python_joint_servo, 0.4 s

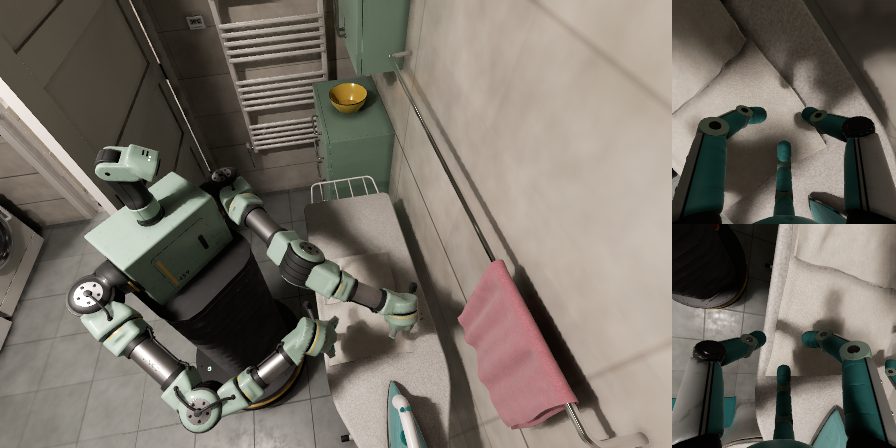R joints 69 7 -74 84 110 -101 77, 478 101 957, -10 33 -94, 89 45 7, 47, tips 0 -32 147, 27 16 146, -27 16 147. L joints 96 -16 131 49 19 75 0, 635 277 947, -7 26 -96, 81 58 10, 47, tips 0 31 147, 27 -16 147, -27 -15 147. Torso joints 438. Camera 746 -144 2005, -38 47 -80, 81 58 -4
right.servo_j([1.206, 0.119, -1.284, 1.475, 1.914, -1.762, 1.342])
right.gripper.move(0.047)
right.move_thumb(0.000, -0.032, 0.147)
right.move_index(0.027, 0.016, 0.146)
right.move_middle(-0.027, 0.016, 0.147)
left.servo_j([1.672, -0.287, 2.294, 0.861, 0.335, 1.304, -0.001])
left.gripper.move(0.047)
left.move_thumb(0.000, 0.031, 0.147)
left.move_index(0.027, -0.016, 0.147)
left.move_middle(-0.027, -0.015, 0.147)
torso.move(0.438)

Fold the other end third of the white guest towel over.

right.servo_j([1.235, 0.065, -1.291, 1.375, 1.950, -1.878, 1.039])
right.move_middle(-0.028, 0.016, 0.147)
left.servo_j([1.673, -0.265, 2.303, 0.833, 0.419, 1.289, -0.219])
left.move_thumb(0.000, 0.032, 0.146)
torso.move(0.439)
